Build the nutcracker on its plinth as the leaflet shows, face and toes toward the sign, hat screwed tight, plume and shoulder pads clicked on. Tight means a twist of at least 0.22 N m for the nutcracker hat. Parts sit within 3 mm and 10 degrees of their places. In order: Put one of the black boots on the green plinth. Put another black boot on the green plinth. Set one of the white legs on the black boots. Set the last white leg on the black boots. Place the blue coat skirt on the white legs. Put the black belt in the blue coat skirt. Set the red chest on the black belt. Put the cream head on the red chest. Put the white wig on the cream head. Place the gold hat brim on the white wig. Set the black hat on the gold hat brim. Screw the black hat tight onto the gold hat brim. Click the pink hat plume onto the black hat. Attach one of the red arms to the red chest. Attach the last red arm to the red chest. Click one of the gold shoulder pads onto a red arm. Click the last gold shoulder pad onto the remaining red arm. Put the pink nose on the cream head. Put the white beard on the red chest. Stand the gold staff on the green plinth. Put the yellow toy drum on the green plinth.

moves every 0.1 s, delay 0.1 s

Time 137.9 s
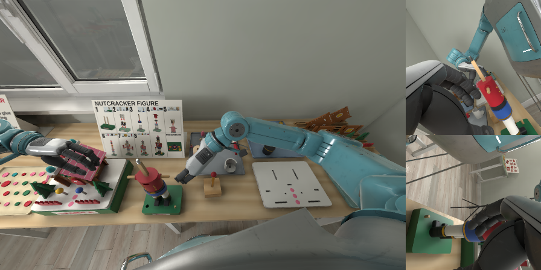C548 R489608306457587524441493419064t515507624i524586625m507586625e592578306 L417591299555582482416554490043t515482624i524424626m507424626e376563239 E484548

R512517535496530498500
R509517536496530497500
R506517537496530497500
R502515538497529497500
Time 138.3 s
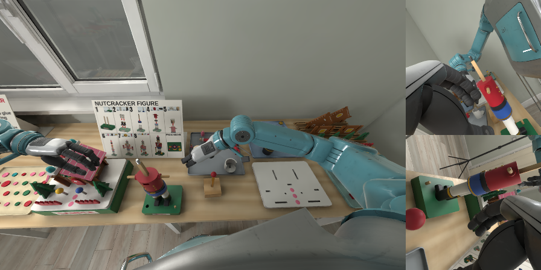C548 R496617324476591534409492459064t515507624i524586625m507586625e597580302 L417591299555582482416554490043t515482624i524424626m507424626e376563239 E484548

R499514539497530497500
R495514539496530498500
R493514539496530498500
R492518537497530497500
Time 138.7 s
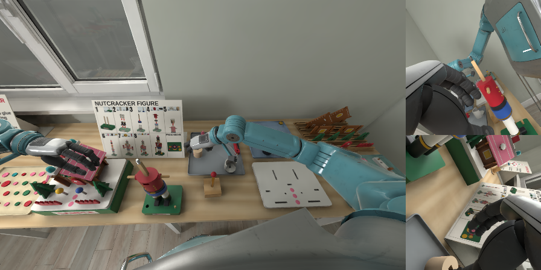C548 R496623341495594535400494502064t515507624i524586625m507586625e590585302 L417591299555582482416554491043t515482624i524424626m507424626e376563239 E484548

R493522533497529497500
R495526520497524498500
R497526507498517498500
R499517501500509498500
